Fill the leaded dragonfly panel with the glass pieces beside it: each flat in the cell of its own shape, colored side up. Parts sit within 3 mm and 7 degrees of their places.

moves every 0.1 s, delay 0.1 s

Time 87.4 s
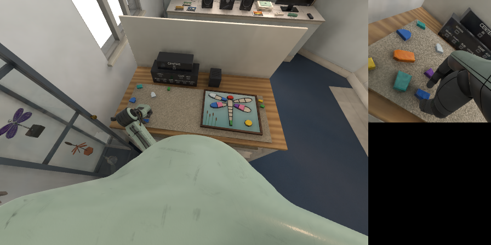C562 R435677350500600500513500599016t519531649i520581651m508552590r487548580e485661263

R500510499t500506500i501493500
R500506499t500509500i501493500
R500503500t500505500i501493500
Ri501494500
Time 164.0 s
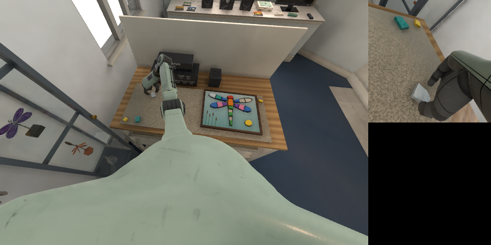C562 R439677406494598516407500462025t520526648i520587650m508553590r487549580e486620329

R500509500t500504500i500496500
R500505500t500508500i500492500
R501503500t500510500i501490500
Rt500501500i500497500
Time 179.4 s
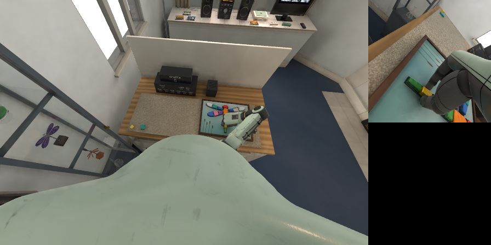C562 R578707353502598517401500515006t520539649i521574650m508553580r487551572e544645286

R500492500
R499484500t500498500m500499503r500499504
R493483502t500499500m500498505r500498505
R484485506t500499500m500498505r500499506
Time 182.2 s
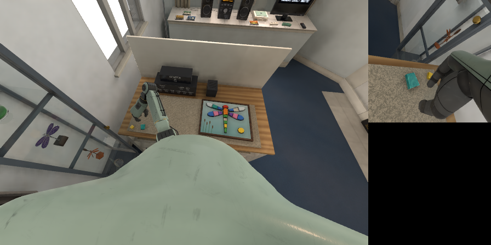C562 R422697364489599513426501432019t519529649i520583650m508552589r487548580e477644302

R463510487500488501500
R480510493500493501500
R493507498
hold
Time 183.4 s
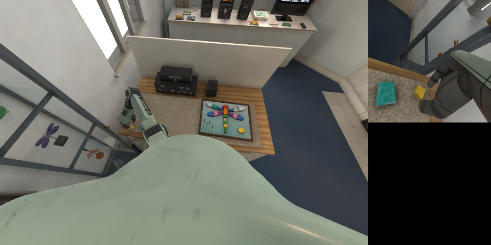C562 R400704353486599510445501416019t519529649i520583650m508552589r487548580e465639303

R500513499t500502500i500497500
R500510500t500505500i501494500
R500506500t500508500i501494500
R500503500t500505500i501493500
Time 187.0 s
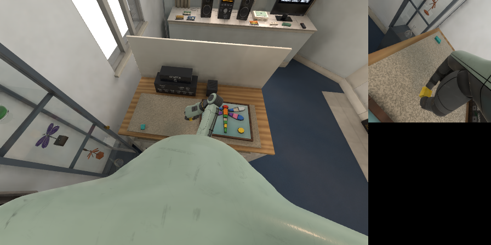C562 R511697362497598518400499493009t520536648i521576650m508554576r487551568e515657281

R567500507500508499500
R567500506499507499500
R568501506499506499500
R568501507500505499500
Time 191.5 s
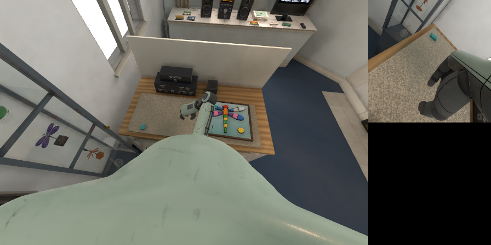C562 R501697362501600509400501502024t519526648i520586650m508552589r487548580e511657281

R430500495497497501500
R430500495498497502500
R431500496498497502500
R431500495498497501500
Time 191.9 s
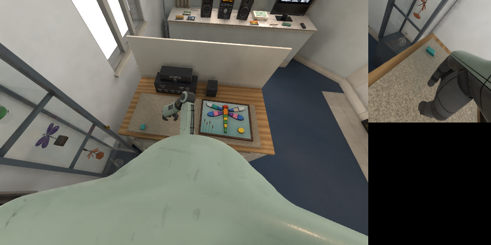C562 R471697360501600505400501498024t519526648i520586650m508552589r487548580e502659279

R430500495498497501500
R431501496498497502500
R435505496498497502500
R440508496499498501500
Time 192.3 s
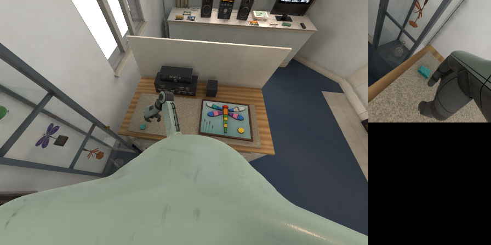C562 R440697357501600501400501493024t519526648i520586650m508552589r487548580e493657282

R457511497499499501500
R476511499
R490508500
hold
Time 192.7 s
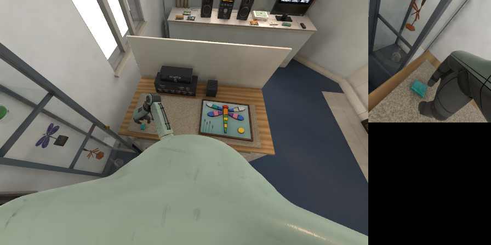C562 R425702356501600499400501491024t519526648i520586650m508553589r487548580e486655285

hold
R494502496
R488506492
R488510492
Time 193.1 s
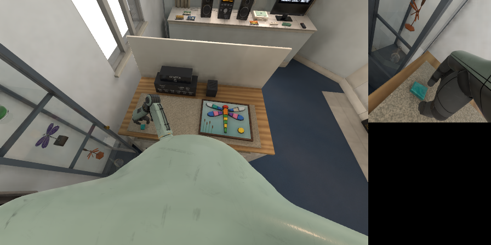C562 R422702355500600500400500491024t519526648i520586650m508553589r487548580e485655284

R491513494
R496514496
R499513499t500501500i500498500
R500509500t500505500i500495500
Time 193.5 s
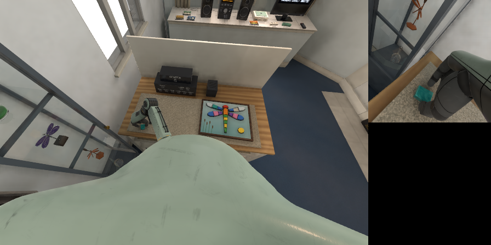C562 R419708352501600500400500491024t519526648i520586650m508553589r487548580e484656282

R500506500t500508500i501492500
Rt500510500i500495500
Rt500498500i501495500
Rt500499500i500497499
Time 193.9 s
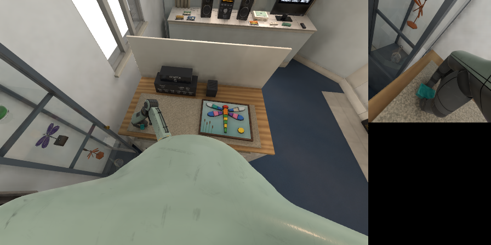C562 R419710353500600500400500491014t519534649i520582650m508553589r487548580e484656282

Rt501503499i501493498m500500499r500500499
R501497500t501509498i501490497m500499496r500500496
R501491500t501510498i501490498
R500482500m500500496r500500496
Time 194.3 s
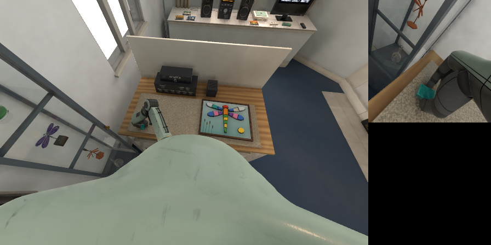C562 R419710352500600500400500491014t519532648i520579649m508552588r487548578e485656282

R499478500m500500496r500500497
R499485500m500500496r500500497
Rm500500496r500501497
hold
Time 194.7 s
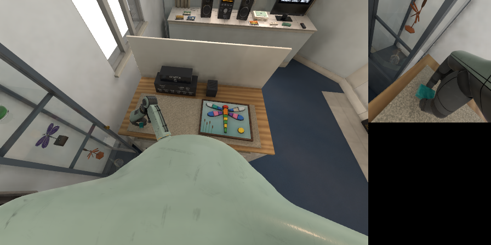C562 R419702353500600500400500491014t519532648i520578650m508552582r487548573e484656283

Rm500500496r500501497
R502499500
R508493502500502500500m500501497r500501497
R518488504500504500500
R538488508500509500500
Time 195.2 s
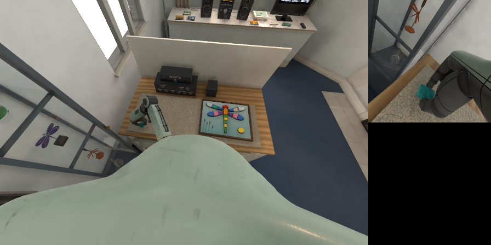C562 R420702353500600500400500492014t519532648i520578650m508552578r487550570e485656282

R557491512500513500500m500501499r500501499
R566494513500515500500
R568497514500516500500
R569500514499517499500
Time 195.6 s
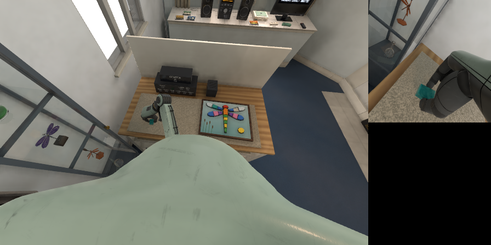C562 R443697358499600500401499510015t519532648i520578650m508554576r487551568e493659278

R569501514499517499500
R569501515500516499500
R569501515500516498500
R569500514500517498500
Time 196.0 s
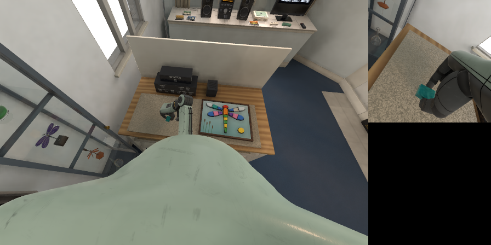C562 R469697363499600500405499532015t519532648i520578650m508554576r487551567e502660275

R569500514500517499500
R570500515500516499500
R570500515500516499500
R570500515500517498500
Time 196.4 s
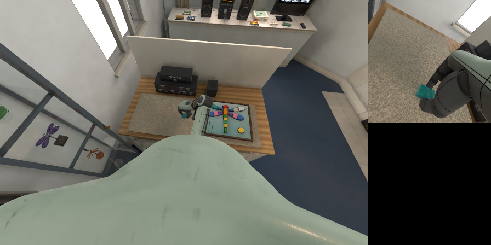C562 R504697370499600500418499557015t519533648i520578650m508554576r487551567e509659277

R569500515500517498500
R569500515500516499500
R570500515500516499500
R570500515500517499500
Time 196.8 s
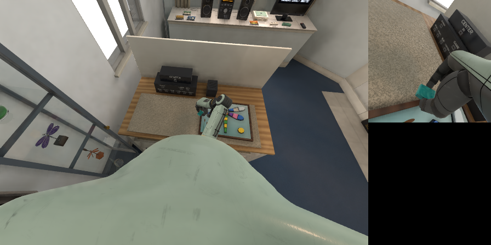C562 R534697377499600500435499576015t519533648i520578650m508554576r487551567e520656282

R569500515500517498500
R569499515500517498500
R569499515501517499500
R570500515501517499500
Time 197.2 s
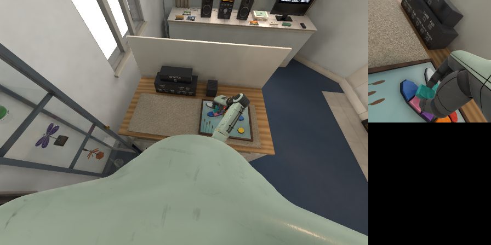C562 R564697383499600499456500590015t519533648i520578650m508554576r487551567e532649290

R568501514500516498500
R558503513500514498500
R548506511501512498500
R538508508501509498500
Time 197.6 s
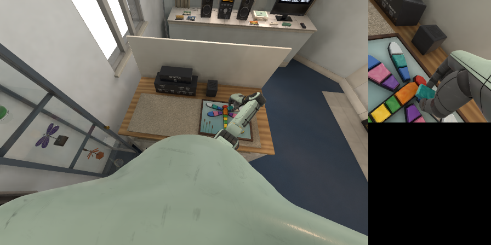C562 R590698389499600499476501597015t519533648i520578650m508554576r487551567e547637298

R525509506501506499500
R514509503501504499500
R506505502
R501501501
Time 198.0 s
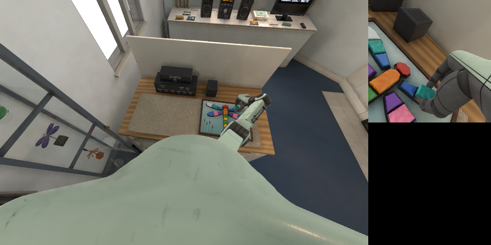C562 R605702392499600500489500599015t519533648i520578650m508554576r487551567e555628302

hold
hold
R499503500
R499507500
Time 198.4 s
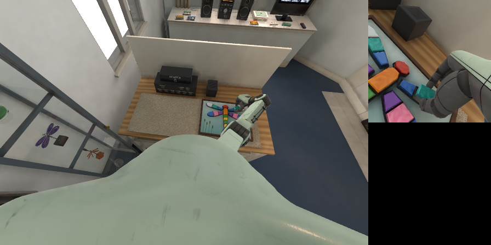C562 R606703392500600500489500599015t519533648i520578650m508554576r487551567e555628302

R499508500
R500507500
R500506500
R500504499
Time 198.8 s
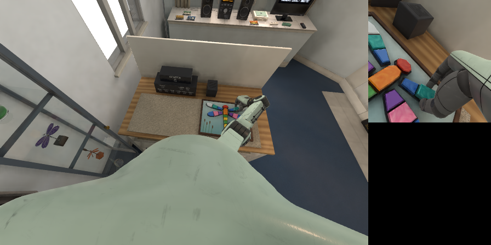C562 R605706392500600500489500599015t519533648i520578650m508554576r487551567e556627303

R500502500
R500502500t501507498i501494498
Rt500502500i500498500
R500500500t500499500i500501500
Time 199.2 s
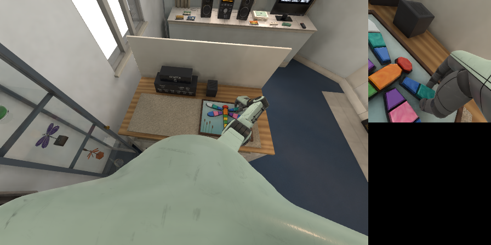C562 R605707392500600500489500599015t519533648i520578650m508554576r487551567e556626303

hold
Rt500499500
Rt500499500i500501500
Rt500497500i499503500
R499498500
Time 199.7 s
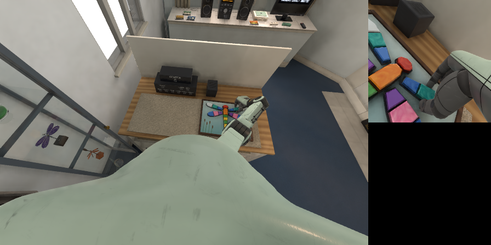C562 R605707392500600500489500599018t519530649i520580650m508554576r487551567e556626303

R499491500t500499500
R500483499i500501500m500499505r500498504
R503481493500501500500m500499507r500497507
R506482485500503500500t501499500i500502500m500500507r500498509
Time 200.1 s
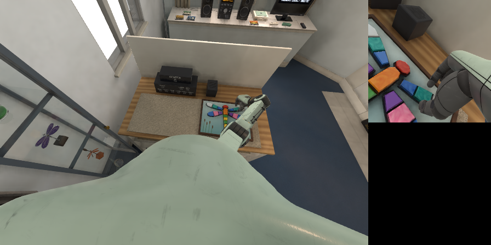C562 R605702391500600500489500599020t519529649i520583650m508553579r487550570e555628301

R510480475499505500500t500495500i499505500m500501505r500499507
R514475468499506501500t500492500i499508500m499501504r500500505
R517472463500507501500t500490500i500510500
R520469455500508500500t500489500i500510500m500500502
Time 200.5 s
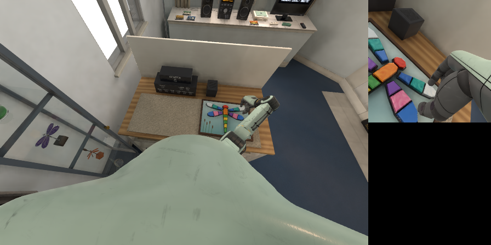C562 R610694382500600500496500600028t519524649i519588650m508554585r487548578e552636293

R522467449499509500500t500490500i500509500m500500502
R523469448499509501500m500499503
R520475454499508501500
R514485468499506501500
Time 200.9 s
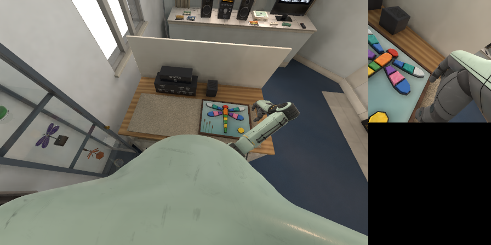C562 R620678358501600501510499599046t519512649i519600650m508553589r487548579e552643282

R509494482499504501500
R504498493
hold
hold
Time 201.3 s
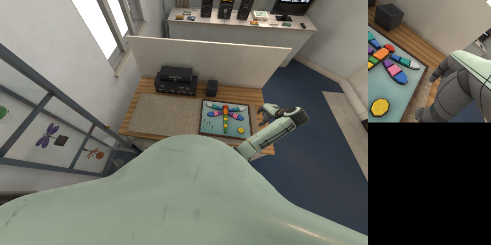C562 R623676351500600501515499599046t519511649i519601650m508553589r487548579e553644278

hold
hold
hold
R500500500
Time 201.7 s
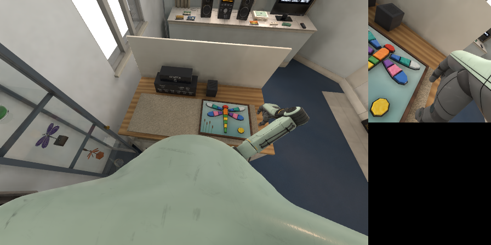C562 R623675351500600500515500599046t519511649i519601650m508553589r487548579e553644278

hold
hold
hold
hold
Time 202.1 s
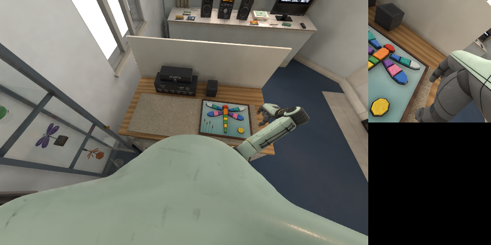C562 R623676351500600500515500599046t519511649i519601650m508553589r487548579e553644278

done
